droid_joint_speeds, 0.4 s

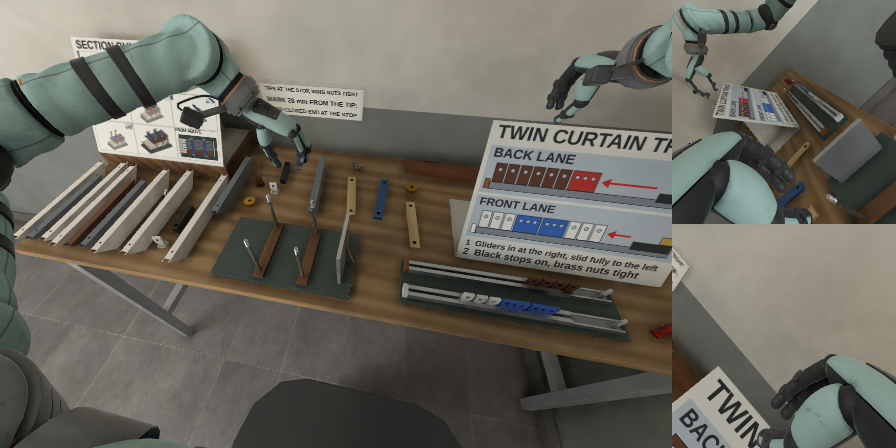R joints 67 58 -28 95 83 -97 63, 615 -259 311, 21 2 -98, 98 8 21, 20, tips 13 23 105, 18 56 106, 3 55 105. L joints 79 72 -62 95 146 -78 -26, 491 187 237, 0 -5 -100, -9 99 -5, 26, tips 12 -20 105, 17 -58 106, 4 -58 105. Torso joints 268. Base. Head 12 46. Camera 124 16 549, 61 14 -78, 20 -98 -2

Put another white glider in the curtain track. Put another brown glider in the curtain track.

[0.00, 0.00, 0.00, 0.00, 0.00, 0.00, 0.00, 0.75, 0.000, 0.000, 0.000, 0.000, 0.000, 0.000, 0.000, 0.000, 0.000, 0.00, 0.00, 0.00, 0.00, 0.00, 0.00, 0.00, 0.68, 0.000, 0.000, 0.000, 0.000, 0.000, 0.000, 0.000, 0.000, 0.000, 0.000, 0.040, 0.314, -0.005, 0.00, 0.00]
